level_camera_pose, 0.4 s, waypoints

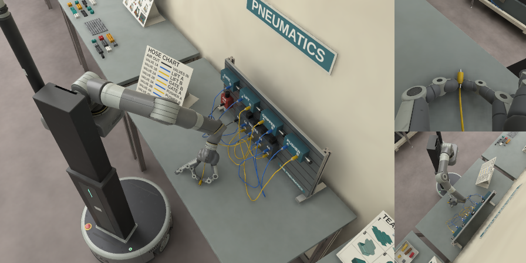R -17 1506 945, -29 74 -61, -95 -12 30, 7, tips 0 -16 158, 30 125 157, 0 14 161, -30 123 158. Base. Camera 1515, -2 76 64, 100 2 0
R496876486471574439405488530007t500500500i500500500m500500500r500500500 B500500500

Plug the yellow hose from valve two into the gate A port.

R496873486471574439405488530000t500502499i500494505m500495497r500498502
